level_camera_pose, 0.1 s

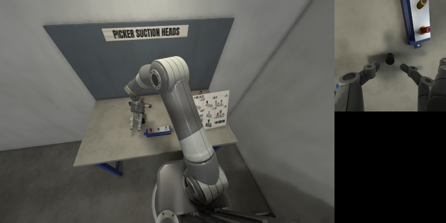R -208 728 528, 0 100 0, -19 0 -98, 53, tips 0 -39 176, 30 124 157, 0 37 178, -30 125 156. Base. Head -7 52. Camera 818, 0 78 62, 100 0 0
R448682382500600500481500402053t500500500i500500500m500500500r500500500 B500500500 E500500

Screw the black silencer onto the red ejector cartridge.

R448683382500600500481500402053t500499500i500499501r500501500
